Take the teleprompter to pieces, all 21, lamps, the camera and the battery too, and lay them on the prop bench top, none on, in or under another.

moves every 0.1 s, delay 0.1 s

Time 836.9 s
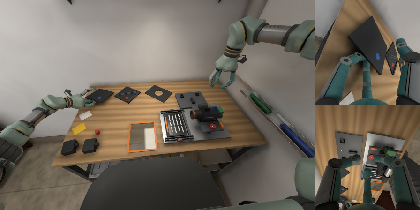C546 R579588373500600500476500403040t500472647i524514647m476514647e605523308 L390635391534560572523420555050t500581647i507494646m493494647e379586280 E494546

L501498501483498509500
L500498499483499509500
L500498497484499507500
L499498494486500506500
L498497491488500505500
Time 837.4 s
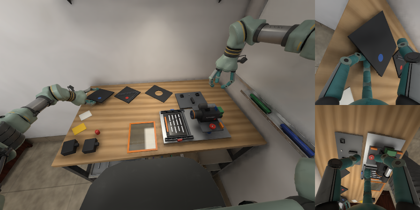C546 R579588373500600500476500403040t500472647i524514647m476514647e605522307 L389636391525578558531437572051t500582646i507494646m493494647e382577288 E494546

L497497489490500505500
L496497488492500504500
L497497490494500503500
L498498492
L499499494497500501500
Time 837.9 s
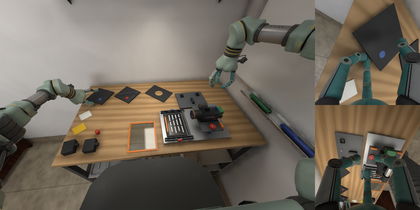C546 R579588373500600500476500403040t500472647i524514647m476514647e605522307 L388636388520586547534449579051t500582646i507494646m493494647e383572291 E494546

hold
hold
L501498498500500500500
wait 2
L500496497t500488502i508497501m491497500
L500493495t500475501
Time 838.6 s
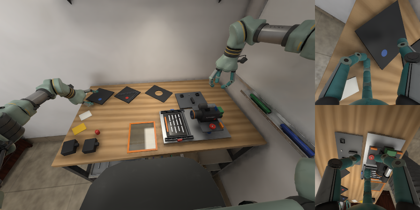C546 R579588373500600500476500403040t500472647i524514647m476514647e605522307 L388636387519588544534452581051t500582646i507494646m493494647e383572291 E494546

L499487492t500476500
L498480488t500481499
L497474485t500486500
L498471483500501500500t500488500
L506470481499503501500t500488500
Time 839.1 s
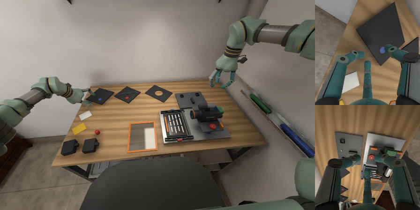C546 R579588373500600500476500403040t500472647i524514647m476514647e605522307 L387632384519588544534452581041t500551647i515491647m485491647e379569288 E494546

L517470480498506501500t500488500
L530472478497509502500t500488500
L541473476497512502500t500488500
L548475474496513503500t500487500
L553476473496514503500t500487500
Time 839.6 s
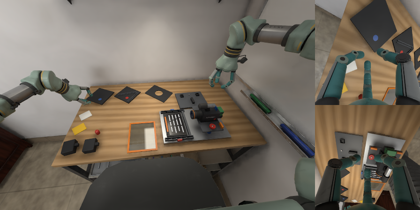C546 R579588373500600500476500403040t500472647i524514647m476514647e605523308 L394621377521589541541454579029t500532647i515491647m485491647e373563282 E494546

L556476474496515503500t500499499i498501499m502501499
L559477474495515503500t500497498i494504497m506504497
L559475474495516503500t500498499i499501499m501501499
L559474472495515502500t500492499i496502498m504502498
L558475472496516502500t500490498i492504496m508504496
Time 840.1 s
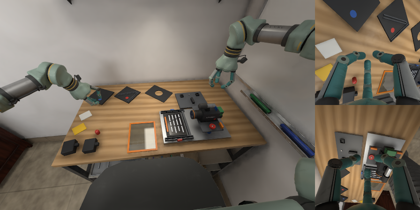C546 R579588373500600500476500403040t500472647i524514647m476514647e605523308 L415612367524592532558460571017t500522645i512493645m488493645e373557283 E494546

L558477472496516502500t500490496i490506494m511506494
L560481473497517502500t500502502i506497503m494497503
L560485474498518501500
L561489474499518501500
L560492474499519500500
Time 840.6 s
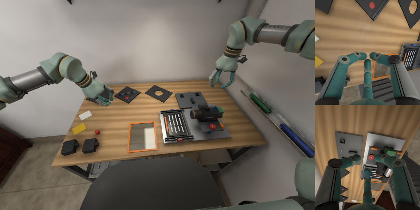C546 R579588373500600500476500403040t500472647i524514647m476514647e605523308 L438604356527594522573465558013t500516646i512494646m488494645e378552289 E494546

L560493474500519500500
L561493474500519500500i501499500
L563492475500519500500
L564492475500519500500m500499500
L564492475500519499500
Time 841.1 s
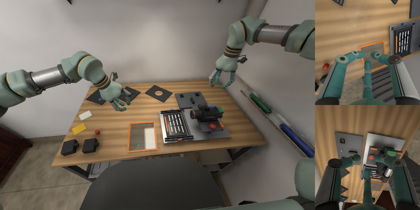C546 R579588373500600500476500403040t500472647i524514647m476514647e605523308 L462602346531594514586466538019t500518647i516491647m485492647e386550297 E494546

L562493476500519499500
L556494478500517499500
L549494482500515500500
L537495486500512500500
L526496490500508500500
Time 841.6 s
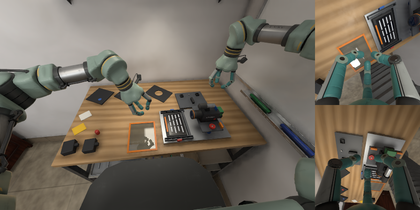C546 R579588373500600500476500403040t500472647i524514647m476514647e604522307 L485599338534594506592466517020t500518647i516491647m485491647e400548307 E494546

L514497493
hold
hold
hold
L500499499
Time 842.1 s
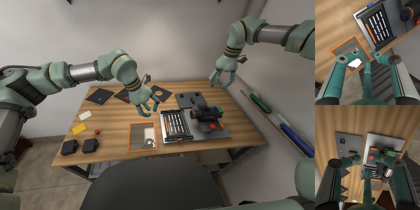C546 R579588373500600500476500403040t500472647i524514647m476514647e604522307 L492599335534594504593466510020t500518647i516491647m485491647e406548309 E494546

hold
B500501500
B500510500
B500525500
B500538500
B500542500
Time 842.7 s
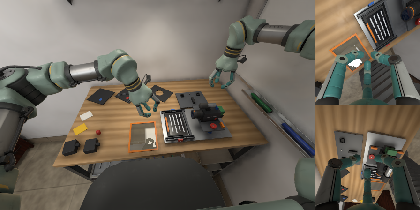C546 R577589373499600500476500403040t500472647i524514647m476514647e600522307 L490599335533594504594467510020t500518647i516491647m485491647e402548309 E494546

B500534500
L502499499500501500500 B500518500
hold
hold
hold
